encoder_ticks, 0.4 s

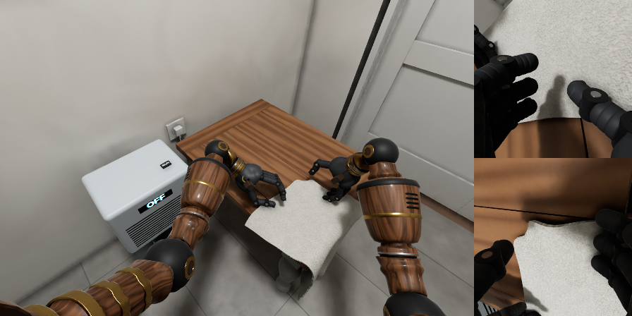R joints 23 13 92 31 -95 140, 631 -251 489, 31 31 -90, -63 -64 -44, 70, tips 0 -45 145, 23 44 146, 0 44 147, -23 43 147. L joints 36 -15 55 45 -101 -61, 566 -96 482, -30 -79 -53, -38 61 -69, 25, tips 0 22 144, 23 -21 146, 0 -21 146, -23 -21 146. Torso joints 379. Head 3 46. Camera 130 4 1104, 70 3 -72, 5 -100 0
2311,2197,3093,2403,964,3641,70,0,-45,145,23,44,146,0,44,147,-23,43,147,2456,1879,2670,2564,899,1358,25,0,22,144,23,-21,146,0,-21,146,-23,-21,146,379,2080,2568

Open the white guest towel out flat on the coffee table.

2302,2200,3100,2408,964,3643,73,0,-45,145,23,44,147,0,46,147,-23,48,146,2454,1879,2670,2564,898,1359,32,0,29,146,23,-21,146,0,-22,147,-23,-21,146,378,2080,2569
